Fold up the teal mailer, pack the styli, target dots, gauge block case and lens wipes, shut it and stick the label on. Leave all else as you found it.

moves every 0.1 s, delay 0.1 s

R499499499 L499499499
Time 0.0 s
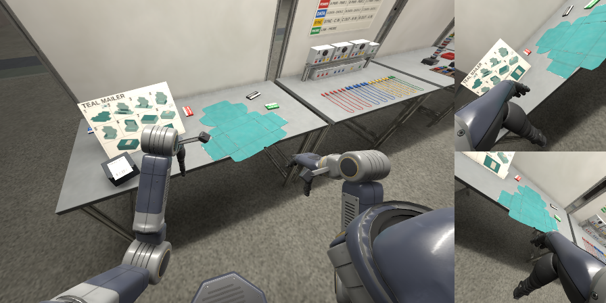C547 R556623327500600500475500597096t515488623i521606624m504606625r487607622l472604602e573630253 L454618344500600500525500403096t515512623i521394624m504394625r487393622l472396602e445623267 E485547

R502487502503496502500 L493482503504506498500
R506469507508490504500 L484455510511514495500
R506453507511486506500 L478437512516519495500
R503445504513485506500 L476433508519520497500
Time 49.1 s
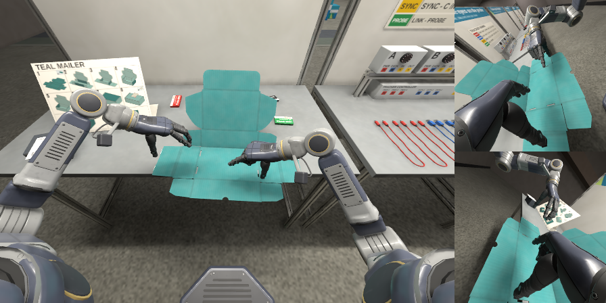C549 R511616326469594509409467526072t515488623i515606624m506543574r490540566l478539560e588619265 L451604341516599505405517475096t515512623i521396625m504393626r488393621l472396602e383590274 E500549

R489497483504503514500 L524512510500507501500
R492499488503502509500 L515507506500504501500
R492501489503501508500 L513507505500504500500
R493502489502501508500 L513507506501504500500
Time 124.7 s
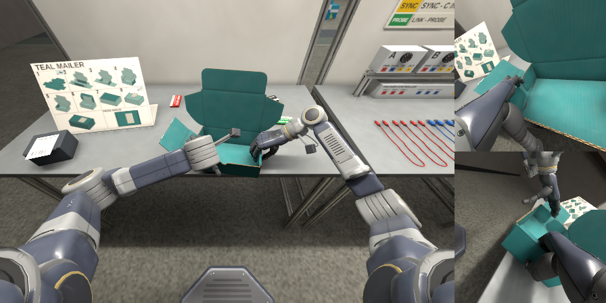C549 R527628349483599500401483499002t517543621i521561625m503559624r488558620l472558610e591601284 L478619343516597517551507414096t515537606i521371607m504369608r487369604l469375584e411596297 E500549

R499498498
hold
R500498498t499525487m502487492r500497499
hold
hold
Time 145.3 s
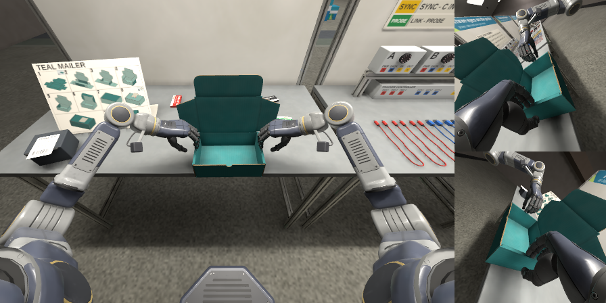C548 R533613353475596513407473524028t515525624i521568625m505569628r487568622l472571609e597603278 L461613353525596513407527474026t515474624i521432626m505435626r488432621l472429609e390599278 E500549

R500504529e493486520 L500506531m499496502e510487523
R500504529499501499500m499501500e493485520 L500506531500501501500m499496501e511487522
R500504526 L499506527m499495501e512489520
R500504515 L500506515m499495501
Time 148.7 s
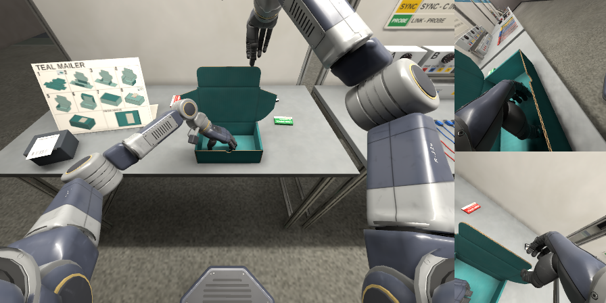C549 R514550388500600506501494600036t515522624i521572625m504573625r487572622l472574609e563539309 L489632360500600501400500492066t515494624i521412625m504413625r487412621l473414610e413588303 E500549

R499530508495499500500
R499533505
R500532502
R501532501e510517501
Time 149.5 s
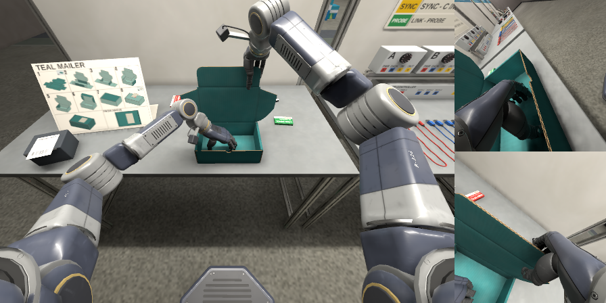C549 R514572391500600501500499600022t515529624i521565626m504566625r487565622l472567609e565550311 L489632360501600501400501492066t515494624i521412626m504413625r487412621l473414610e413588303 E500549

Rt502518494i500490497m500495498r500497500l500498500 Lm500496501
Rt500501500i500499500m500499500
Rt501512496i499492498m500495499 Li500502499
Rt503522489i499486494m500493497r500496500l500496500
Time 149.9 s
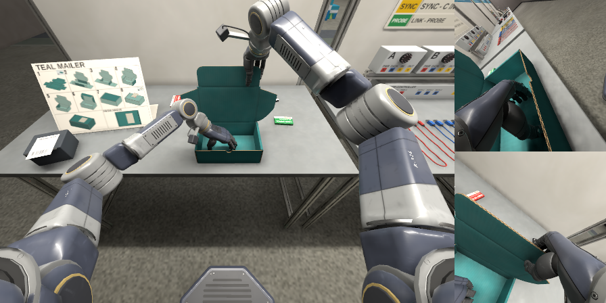C549 R514572391500600500500500600002t516541622i521557624m504559624r487559622l472561609e565550311 L489631360501600501400501492066t515494624i521412626m504413625r487412621l473413610e413588303 E500549

Rm500492497r500495500l500495500 Lm499495502
Rt502517492i500488495m500495498 Li500499501
Rt501514494i499489496m500496499r501495498 Lt497498501
Rt501511495i499492497m500497499r501495498l501499500
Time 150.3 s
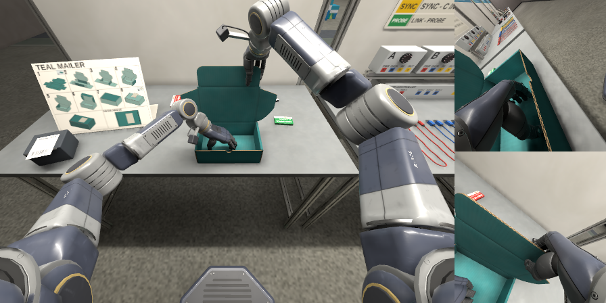C549 R514572391500600501500499600000t516543621i521556624m504556624r487556623l472557609e565550311 L489631360501600501400501492066t515494624i521413625m504413625r487412621l473413610e413588303 E500549

Rt501507497i499494498m500498500r501496498
Rt500503499i500496499m500499500r501497499 Lm500495501
R501500500505500500500t500501500i500498499m500501500r500498499 Lt499497500i500501500m500499500
R501501500516500500500t500499501i500499500r500499499 Lt500489500i500505500m500503500
R501502500523501500500t500498500i500501500 Lt501480498i500510499m500506499
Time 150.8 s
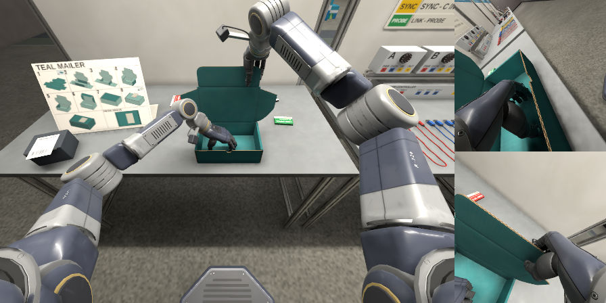C549 R514572391500600504499496600000t516541622i520555624m504556624r487555622l473556609e567550311 L489631360500600501400501492065t515493625i521413626m504413626r487412621l473413610e413588303 E500549

R501502499525501500500t499500500i500500501 Lt501478498i500510500
R501503500525500500500t500501500m500500501e526515490 Lt501482498i500507500m500505500
R501504501525500500500t500505499i500497499m500499500 Lt500490499i500502500m500499500
R501505501525500500500t500507498 Lt500499500i500499500m500497500
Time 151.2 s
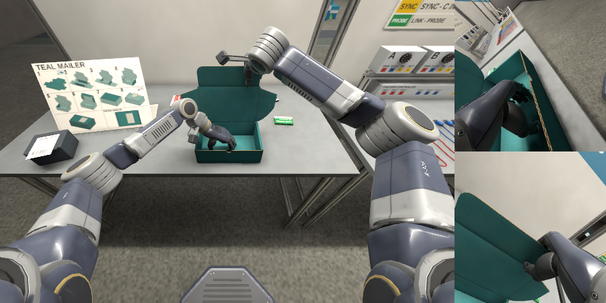C549 R514571392500592540500460592005t515537623i521556625m504557624r487555621l473557609e579557308 L489631360500600501400500492050t516483624i521419625m504418625r487412621l473413610e413588303 E500549

R501507502525500500500t500505499i500498499m500499500l500499500 Lt500503500i500498500m500497500
R501508503525500500500t500503499i500501500 Lt500505500i500497500m500498500
R501509505525500500500e505532493 Lt500506500m500498500
R501510506526501500500t500502499m500501500e501533493 Lt500507501i500496501
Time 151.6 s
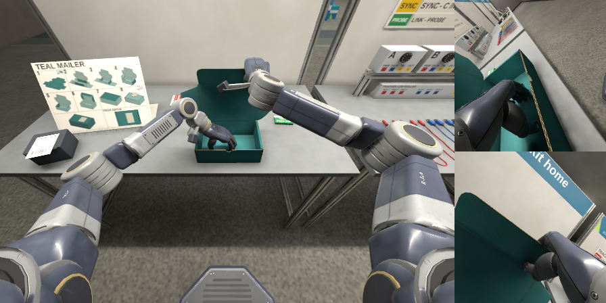C549 R514571393500571570499430571004t515537624i521556624m504556625r487555621l472557610e585567304 L489631360500600501400500492051t515483624i521419625m504415625r487412621l473413610e413588303 E500549

R501511507526501500500i500498500e497536493 Lt500507501i500495500
R501512508526500500500t500505499i500496500m501500500e493535494 Lt500508501
R501513510526500500500t501509498i500494499m500498500e489530496
R501514511526501500500e484524500 Li500497500m500499500
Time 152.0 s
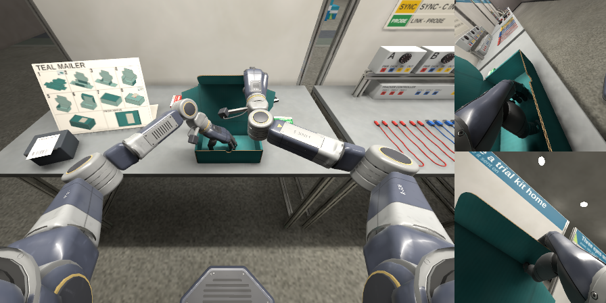C549 R514574396500540592500408540005t516537623i521557625m504557625r487555621l472557610e584582302 L489632360500600501400501492054t515484624i521417625m504414625r487412621l473413610e414588303 E500549

R501515513526501500500t500506498i500498499m500499500l500498499e478517504
R501512511521500500500t500502499i500501500m500501500
Rt499500500
R501503502503500500500t500499500m500501500l501498500 Lt500508500
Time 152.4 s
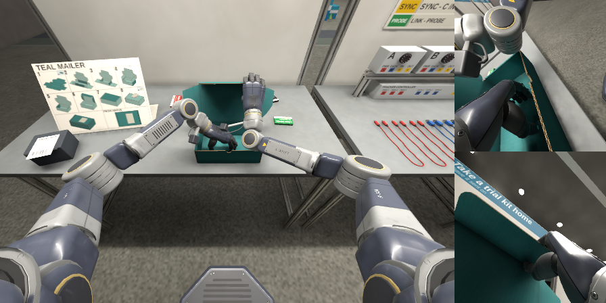C549 R514577401500506600500400506001t516539623i521555625m504556625r487555621l472558609e577589302 L490632360500600500400500492055t515485624i521416625m504414625r487412621l473413610e414588303 E500549

Rt500498501m500501500
R501500498496501500500t500499500r501500500l501499500
R501496492489501501500t500501500m500499500r500501500l500500499
R501493486485501500500t500499500i500502500m500501500r500501500l499502500
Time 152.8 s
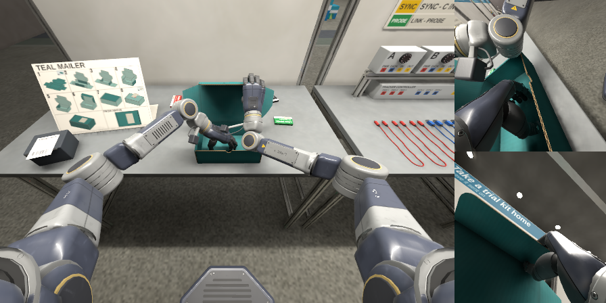C549 R514577400499506600499400506003t515539623i521556625m504557625r488556622l472558610e577589302 L490632360500600500400501492055t515485624i521416625m504414625r487412621l473413610e414588303 E500549

R501492484483501500500t500498500i500503500m500503500r499503500l500502500
R501491485483500500500t500496500i500504500m500505500r500504500l500503500
R500490485482500500500t500490500i500509500m500509500r500510500l501507500e511486500
R500489486480500500500t500479501i500519500m500516501r500517500l500513500e509478504
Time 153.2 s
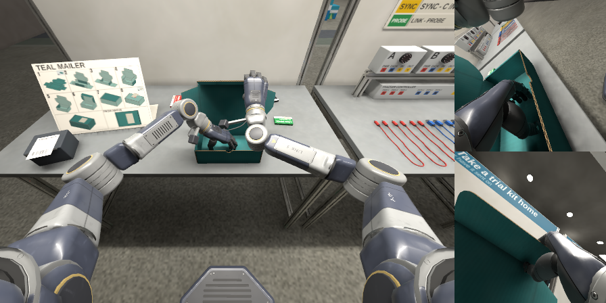C549 R514574393499530595500405530008t515536623i521559625m504559625r487559622l472561610e584588299 L490632360501600500400501492055t515485623i521416625m504414625r487412621l473413610e413588303 E500549

R499488486477500499500t500472501i500526500m500517501r500522500l499521500e506474506
R500488487475500499500t500473501i500526500m500520501r500524500l498524499e503467508
R500488488474500500500t500475500i500524500m500526500r501519500l500522496
R501488490472500500500t500480499i500517500m500526500r500519500l501517494
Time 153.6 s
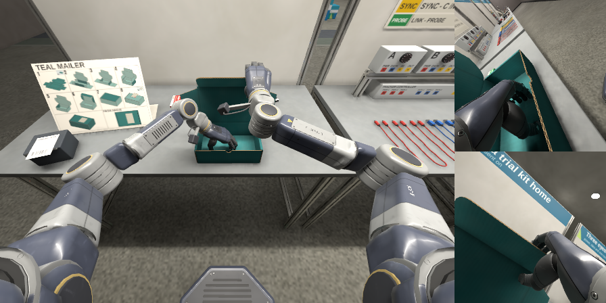C549 R514570387500559580500420559060t515508625i521586625m504580626r487583622l471584610e587577301 L490631360501600500400501492055t515485623i521416625m504414625r487412621l473413610e413588303 E500549

R504488492468500500500m500518499r500513500l501513494
R511490495469497499500i500505499r500509500l500508496
R521493497475492498500r500506499l500505497
R533496499482488498500t500499500e518490489 Le500504498
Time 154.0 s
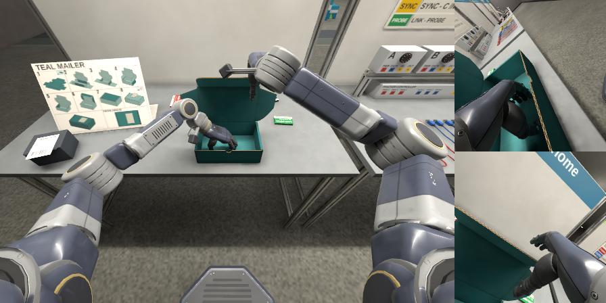C549 R517566382500588547498453588096t515489623i521604625m504606625r487603622l472602603e585562304 L490631360501600500400501492055t515485623i521416625m504413625r487412621l473413610e414588303 E500549

R541498500485486499500e523497486
R546503501489482499500e524508483 Le500504498
R550511501495476499500e525522479
R553516502499472500500e522527479
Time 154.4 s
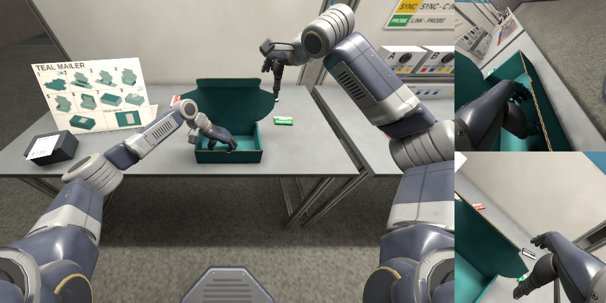C549 R534566381494597524477475594096t515488623i521605624m504606625r487607621l473603603e594561298 L490632360501600500400501492055t515485623i521416625m504414625r487412621l473413610e413588303 E500549

R554517502500472500500e514521485
R548520503501472500500
R539524507501472500500
R526531512501474500500
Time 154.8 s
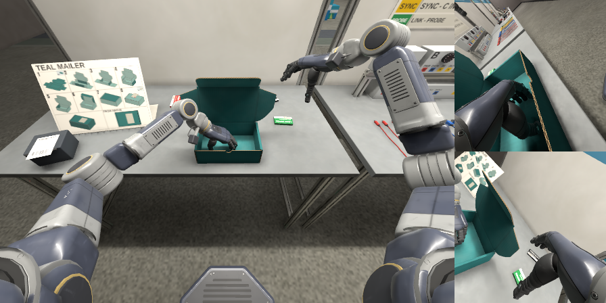C549 R556574382485597519441476577096t515488623i521605624m504606625r487607621l473603603e600571291 L489632360501600501400501492056t515486623i521417625m504414625r487412621l473413610e413588303 E500549

R510535517501477500500
R501539519501481500500
R494544515501487499500
R491546510501492499500
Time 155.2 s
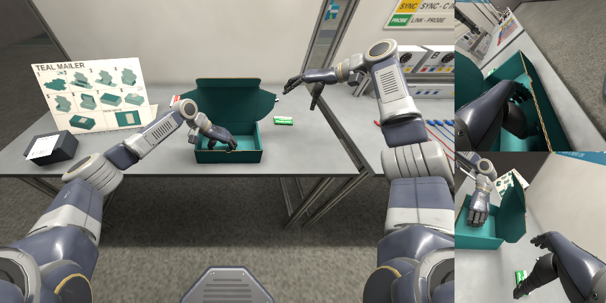C549 R563589388477596514418474551096t515488623i521605624m504606625r487607621l473603603e591571299 L489632360501600500400501492056t515486623i521417625m504414625r487412621l473413610e413588303 E500549

R494530505
R497510501
hold
hold
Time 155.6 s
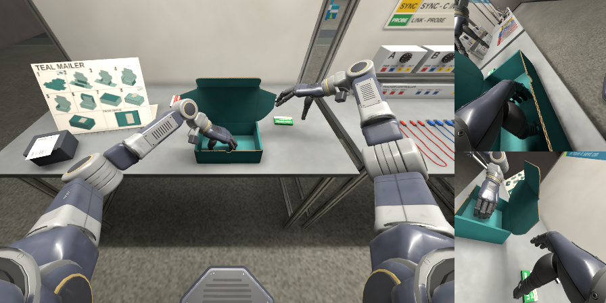C549 R561602391477596513415474545096t515488623i521605624m504606625r487607621l473603603e586574302 L489632360501600500400501492056t515486623i521417625m504414625r487412621l473413610e413588303 E500549

hold
hold
R499499500
R498498499
R498498499
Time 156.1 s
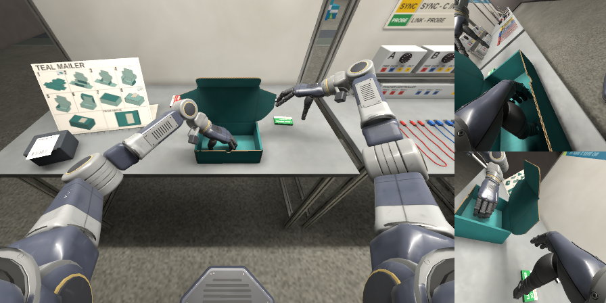C549 R561601391477597513415474545096t515488623i521605624m504606625r487607621l473603603e586574302 L489632360501600500400501492056t515486623i521417625m504414625r487412621l473413610e413588303 E500549

hold
hold
hold
R485502497
R473503493e504514495
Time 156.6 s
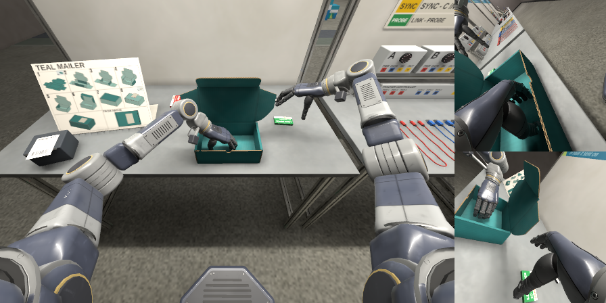C549 R560601391477597513415474545096t515488623i521605624m504606625r487607621l473603603e586574302 L489632360501600500400501492056t515486623i521417625m504414625r487412621l473413610e413588303 E500549

R476503486e510517489
R486502478
R489501473
R487500472
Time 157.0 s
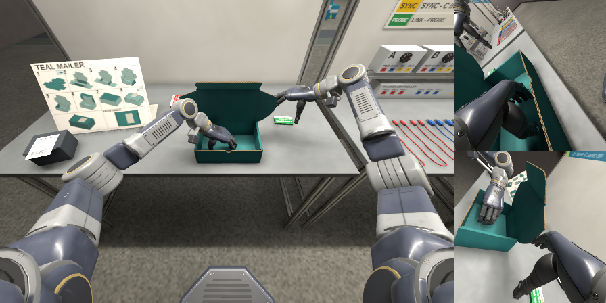C549 R552602384477597513415474546096t515488623i520604625m504606625r487607621l473603603e591582297 L489631360501600500400501492056t515486623i521417625m504414625r487412621l473413610e413588303 E500549

R481499474499502500500i501503499
R477499477499507500500i501504499
R475500480500512500500i502504499
R472501483500515500500i503505498e506513485
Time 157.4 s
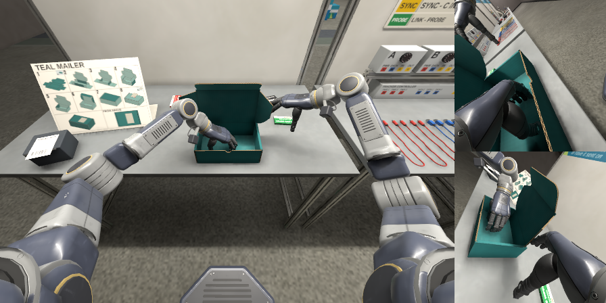C549 R545602373478597514419474553096t516488623i519603625m504606625r487607621l473603603e595590288 L489631360501600500400501492056t515486623i521417625m504413625r487412621l473413610e413588303 E500549

R469500487500517500500i503506498
R468500491500518500500i503506498
R468503496503519503500
R470505499507517505500i503506498l499501499
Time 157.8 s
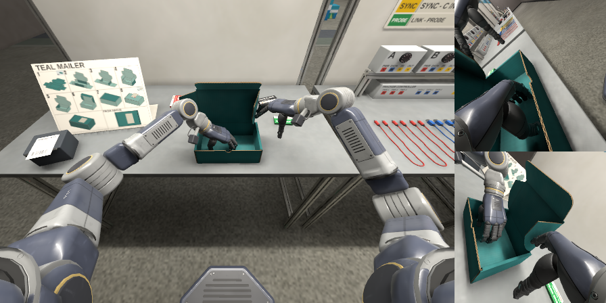C549 R533603369483596521436473572096t515488623i520605624m504606625r487607621l473603603e597595284 L489632360501600500400501492056t515486623i521417625m504413625r487412621l473413610e413588303 E500549

R481503500505510504500
R496501501501501501500
R518499503497487497500
R538497505494476494500i501501499
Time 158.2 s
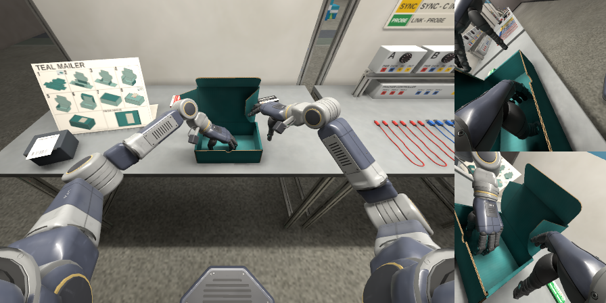C549 R528604369481595527444467576096t515488623i523609623m504606625r487607621l473601604e595601282 L490632360501600501400501492056t515486623i521417625m504413625r487412621l473413610e413588303 E500549

R547495508495471495500
R543496510498472499500i499500500
R525498507500482501500i498498501
R508499502
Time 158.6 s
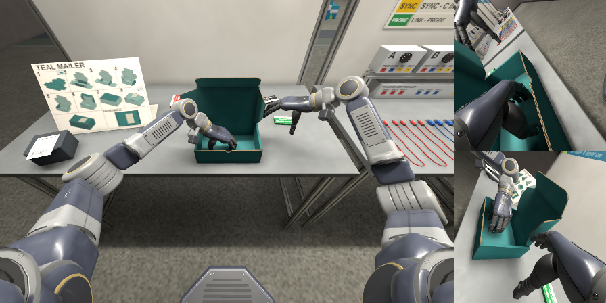C549 R546602372477596513418474550096t515488623i523609623m504606625r487607621l473601604e597591286 L489632360501600500400501492056t515486623i521417625m504413625r487412621l473413610e413588303 E500549

hold
hold
R499500500
hold
L496502499
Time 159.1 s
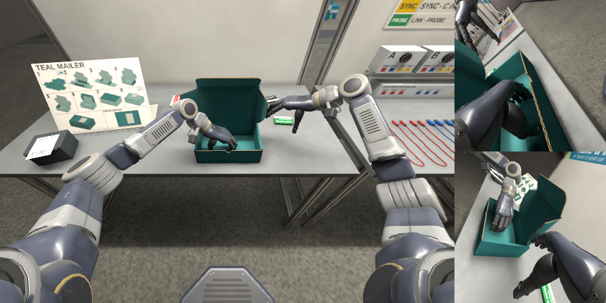C549 R547602372477596513416474548096t515488623i521607624m504606625r487607621l473601604e597590287 L489632360501600500400501492056t515486623i521417625m504413625r487412621l473413610e413588303 E500549

L495491498499499501500
R504499487499496498500 L493471497500499500500t500506501i500496501m500499501r500498501l500496499
R512496465498488495500e512496489 L491450497t500510501i500490501m500491501r500492501l500494498e491477504
R507496456499483493500e513495489 L483445497t500517500i500485500m500484501r500484500l500489495e488473503
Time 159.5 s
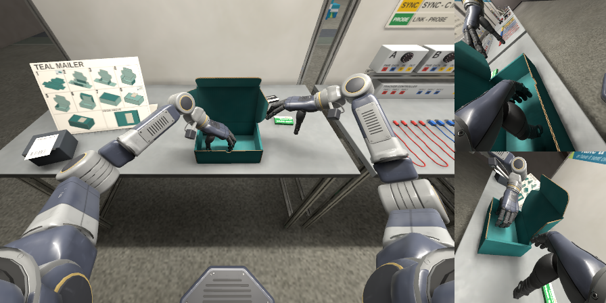C549 R548602367479597511413476544096t515488623i521607624m504606625r487607621l473601604e598590285 L487623359500600500400500491067t515494624i521412626m504412625r487411622l473410609e412586302 E500549

R491499463500484492500 L471451499500499499500t500516498i500486498m500484499r500487499l499487494e485478499
R469502478501487492500 L457464503500497497500i500491498m500490499r500491499l499489495e478488490
R451504492502490492500 L445479505501494494500r500495500e472500482
R441505498503491492500 L439488505501492492500r500497500e469506476
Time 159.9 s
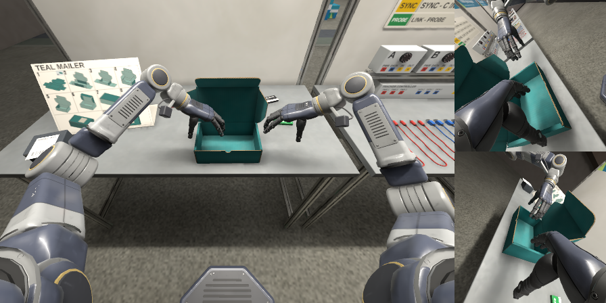C549 R541602355488599508404487524096t515488623i521607624m504606625r487607621l473601604e600589284 L473604360503600501401503488096t515511623i521395624m504394625r487395621l472398603e403577301 E500549

R439505499504491492500 L438490504501491492500
R442508499505492493500 L439490503502491492500
R448514500506493494500 L440490502502492492500e480506477
R459526504508496495500 L443491506502492492500e485500484
